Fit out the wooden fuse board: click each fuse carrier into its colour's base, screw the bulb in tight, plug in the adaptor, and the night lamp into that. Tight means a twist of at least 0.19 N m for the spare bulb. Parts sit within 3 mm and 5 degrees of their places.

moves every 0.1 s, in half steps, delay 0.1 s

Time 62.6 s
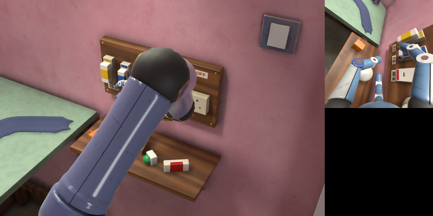C536 R470673486439547564557470577067t500499643i553531646m447530647e498586390

R584546434482482442500
R583548436482480440500
R581548438482480440500
R578548443482482442500
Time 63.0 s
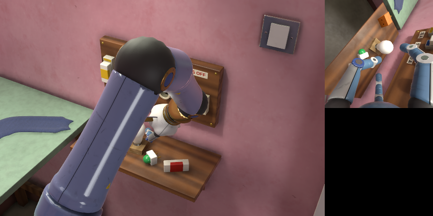C536 R491685470460578548528461588067t500499643i553531646m447530647e491580388

R568546451483484444500
R555546460483484448500
R545544470487486456500
R538542478489490466500
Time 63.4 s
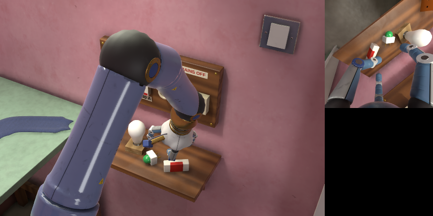C536 R506695460487593535503465594067t500499643i553531646m447530647e486577389

R526536487494494479500
R511528494496498489500
R504518497
R502508500499500496500
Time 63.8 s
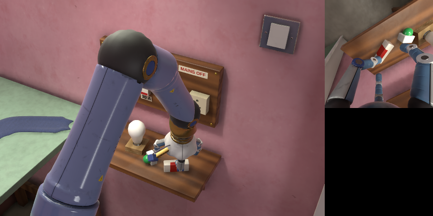C536 R511702457498595531495469595067t500499643i553531646m447530647e484579393

hold
hold
hold
R498510502
R498522502
